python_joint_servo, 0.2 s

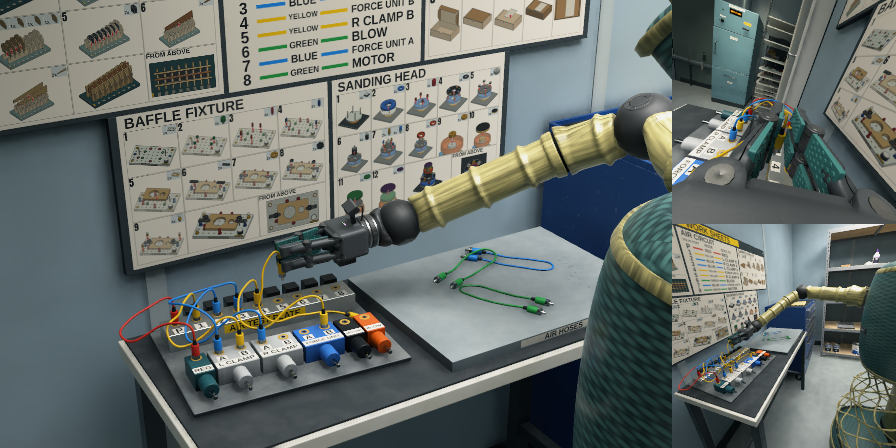R joints 98 36 58 85 42 -37 50, 891 3 160, 24 97 -7, 97 -24 0, 13. Torso joints 534. Base. Camera -415 921 931, 72 -57 -41, -63 -78 -2
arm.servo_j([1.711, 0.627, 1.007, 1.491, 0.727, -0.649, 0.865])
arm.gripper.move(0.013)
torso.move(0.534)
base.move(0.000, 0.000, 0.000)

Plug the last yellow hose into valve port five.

arm.servo_j([1.671, 0.591, 1.000, 1.398, 0.721, -0.697, 0.869])
arm.gripper.move(0.000)
